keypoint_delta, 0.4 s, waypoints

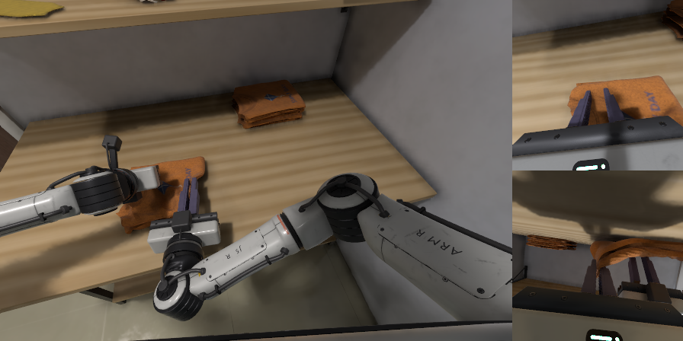R -161 446 311, -16 20 97, -99 0 -16, 7. L -306 488 377, -17 70 69, 97 0 25, 30. Base. Head -3 52. Camera 1295, 0 78 62, 100 0 0

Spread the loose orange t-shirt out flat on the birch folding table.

R500501501496500500505500501 L500501502499501499499500499 B600500499 E500500
